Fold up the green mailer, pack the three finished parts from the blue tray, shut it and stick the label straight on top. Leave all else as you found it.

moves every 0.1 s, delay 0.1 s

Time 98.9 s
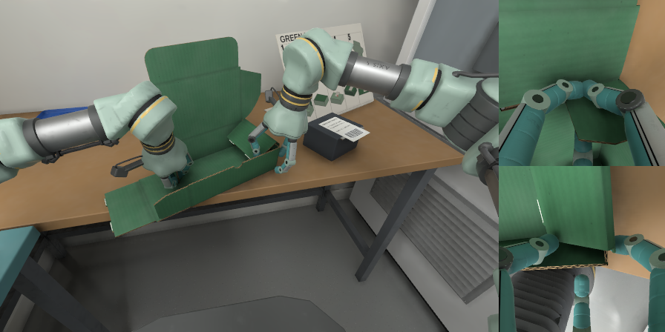C538 R517587366480598509597521490048t500467646i528521646m475514645e589540326 L458598360491592538412475540000t500507647i504499645m489496644e402550303

R492500506t500511497i484485494m512493496 Lm514506492
R491500504t500506499i489485496m505497499
R492500503t500500501i495485498m498501502
R492500501t500496502i500486499m494504503
Rt500494502i501487499m492504503
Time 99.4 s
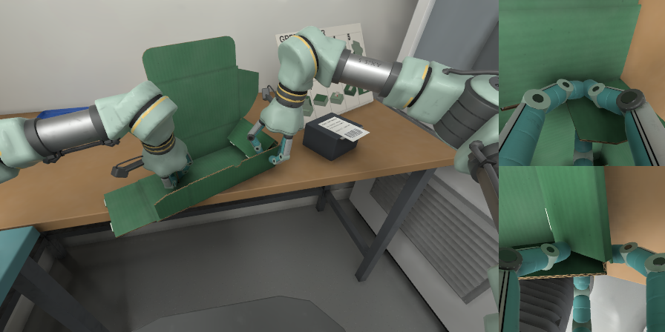C538 R516587368480598509597521489029t500478643i521523645m488507641e586540327 L457598360491592538411475539000t500508647i504499645m489497644e402550303

Rt500495502i501490500m493504503
R495500499t500496501i501490500m494503502
Rt500497501m496503502
Ri500490500m497502501 L500510498
Rt500498501i500490500
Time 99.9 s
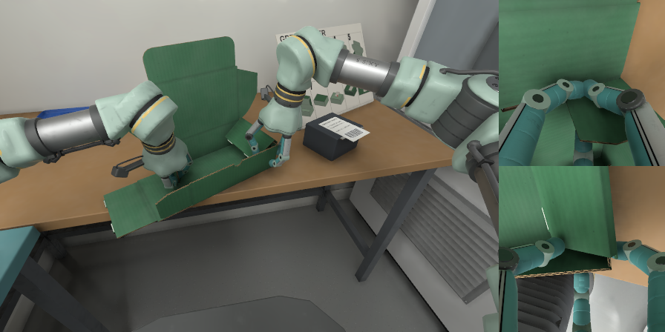C538 R515587369480598509597521489044t500471646i525525646m478512645e586540327 L457598360491592538411475539000t500508647i504499645m489497644e402550303

Ri500490500m498501501
Li484508490
Ri497494499
R501500497500500501500t500498500i498495499m498501500 L500512498
R507501495499502502500t500499500m498501500 L500514498
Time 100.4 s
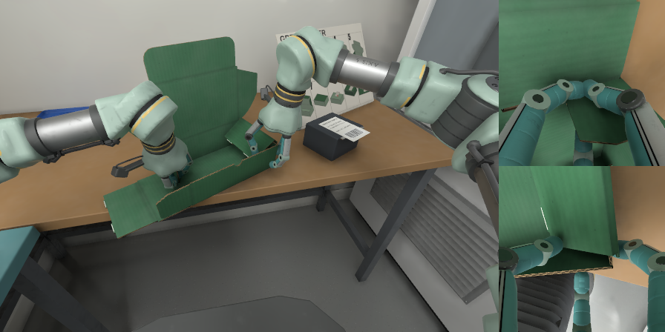C538 R515587368480598509597521490048t500469647i526526647m476514647e586540327 L457598360491592538411475539000t500507647i504499645m489497644e402550303

R513501493499503503500t500491500i505498500m490506500 L500516498
R516501492499504503500t500484500i513503500m484509500 L500518499
R513500494t500485500i516501500
Ri512500500
R502500501500500500500t500497500i505499500
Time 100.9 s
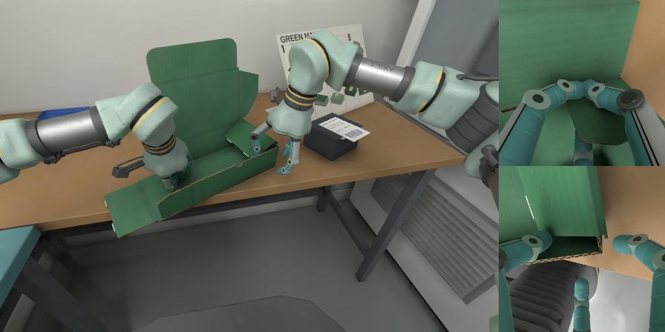C538 R520588366477597509596524486072t500455647i536525647m463521647e592542325 L458598361491592539411475539000t500507647i504499645m489497644e402550303

R499500503500498500500m498501500
R496500507501496500500
R494500511502494500500
R493500514502493499500
R494499514502492499500t500502500i499499500m502499500
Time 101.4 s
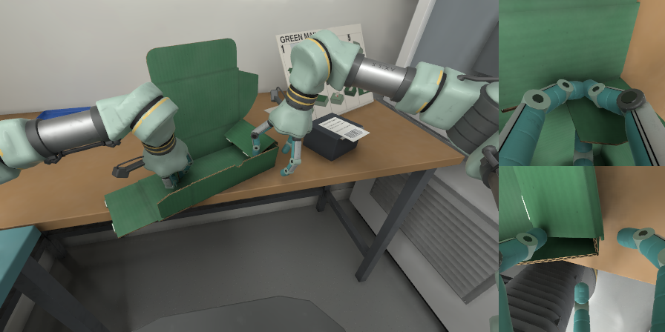C538 R519588369477597509597524490080t500452647i542524647m459524647e590542326 L458598361491592539411475539000t500507647i504499645m489497644e403550304

R494499514502493499500i497498500m503498500
R493498513501494499500t500506499i492495499m508495499
R493499512500495499500m507496499
R492498510t500507499i493496499m507496499
R493499508499498499500t500507499i494496499m506497499
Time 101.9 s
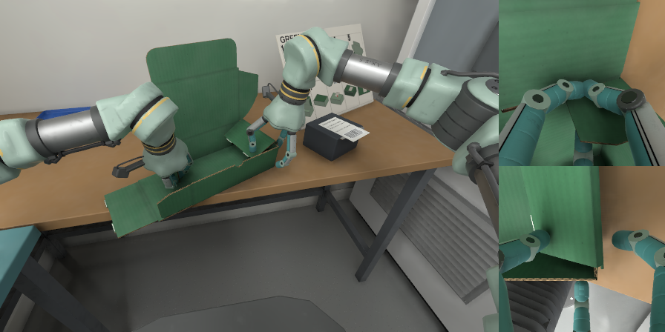C538 R517587374477597508597523500066t500457646i535520646m466520646e585541328 L458598361491592539411475539000t500507647i504499645m489497644e403550304

R493498507t500507500i495497499m506497499
R494498506499500498500t500506500i495497499m505497500
Rt500505500i495497500m505497500
R497499502499500499500t500505500i495497500m505497500
Rt500505500i494496499m507496499
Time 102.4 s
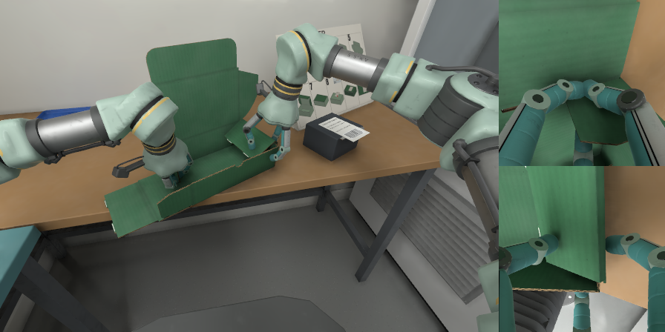C538 R515587376479597507598521500052t500465646i529517645m471517646e581539329 L458598361491592539411475539000t500507647i504499645m489497644e403550304

Rt500506499i493495498m509495498
Rt500507499i491493497m510494497
Rt500507498i489491496m510495497
Rt500507499i487490496m510495497
R499500500t500506498m509496497
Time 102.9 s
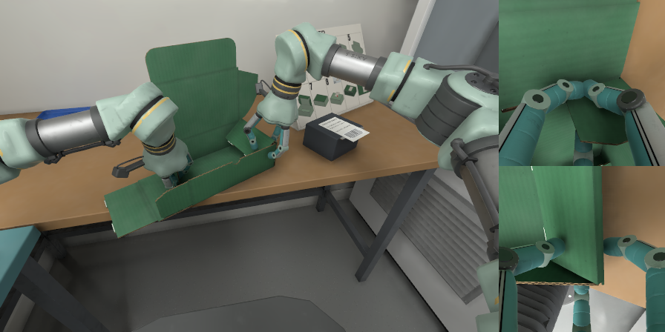C538 R514587376479598506598521500037t500474645i525515645m479512644e580539329 L458598361491592539411475539000t500508647i504499645m489497644e402550303

Rt500503500i492494498m506499499
Rt500499501i495496499m503501500
Rt500496501i497497499m501503500
R499501500t500498501i492494497m504501499
R500503500502500501500t500502499i489493495m506499497
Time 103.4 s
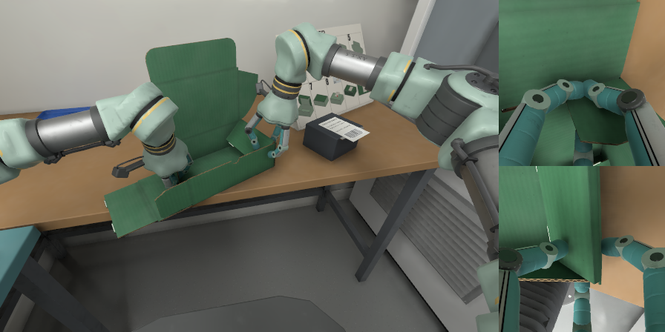C538 R515587376479598506598521500036t500475645i525515646m480513645e580539329 L458598361491592539411475539000t500508647i504499645m489497644e402550303

R502505500503500502500t500507498i485491494m510495496
R503506499504500503500t500508497i485490493m510494495
R504506499504500503500m510495496
R504507499504500503500t500504499i486493494m510498497
R505507500504500503500t500502499i486494494
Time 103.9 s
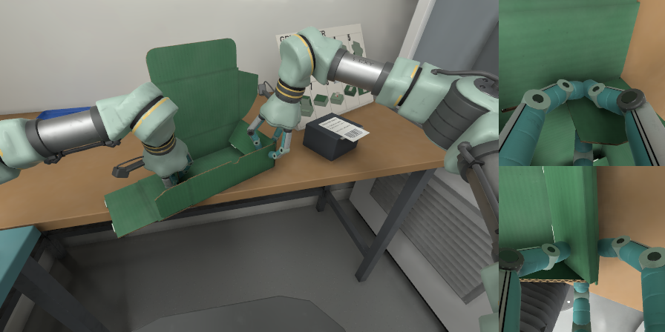C538 R516588377476596511597524501027t500479643i521511644m483509643e585542328 L458598361491592539411475539000t500508647i504499645m489497644e402550304

R504507500504500503500i488496495
R504508500504500503500i490496496
R504508500504500503500i493497498m506499498
R504507500t500507499i492495498m508497498
R502506500502500502500
